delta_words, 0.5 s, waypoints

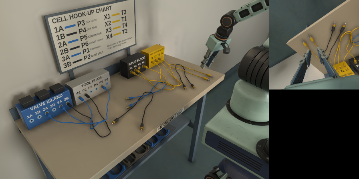R 377 525 1025, -15 94 30, -89 0 -45, 28. Base. Camera 620, -2 55 83, 100 4 0

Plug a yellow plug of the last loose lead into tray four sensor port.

R right 2 down 5 cw 40
